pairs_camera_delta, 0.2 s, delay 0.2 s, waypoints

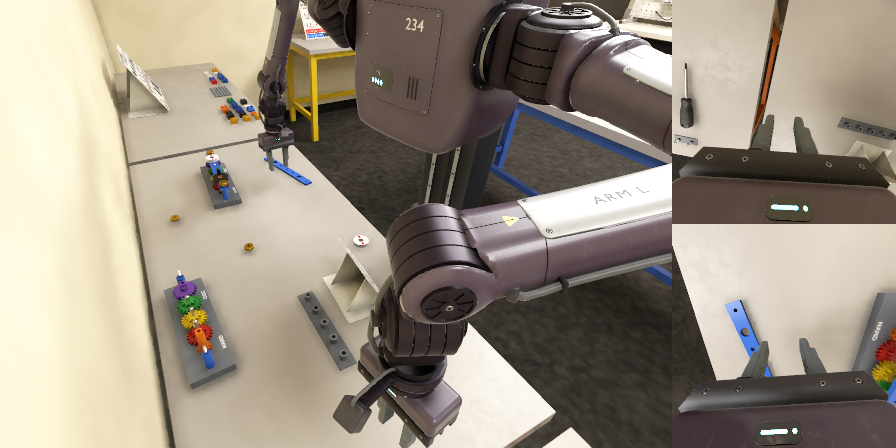R -201 -206 1316, -1 80 60, -85 31 -42, 44. L 77 253 475, -1 80 60, -60 -48 64, 28. Base. Camera 699, 0 -80 -60

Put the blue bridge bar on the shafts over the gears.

R: position x=+10 y=-39 z=+76 rotation rx=+0.1 ry=-8.5 rz=-6.3 grip=+2 | L: position x=+0 y=+1 z=+0 rotation rx=+0.1 ry=-0.2 rz=+0.2 | base forward=+0 left=+0 turn_left=+0.0
